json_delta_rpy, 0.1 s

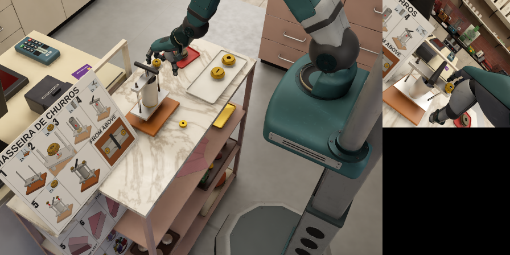R 556 14 214, 1 0 -100, 100 -1 1, 58, tips 15 0 125, 18 103 124, 7 43 74. Base. Camera -26 812 1135, 32 -53 -78, -86 -51 0

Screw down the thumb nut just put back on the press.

{"arm": {"grip": 0.66, "index": {"index_x": -1.0, "index_y": -8.0, "index_z": 2.7}}, "base": {"forward": 0.2, "left": 0.0, "turn_left": 0.0}}
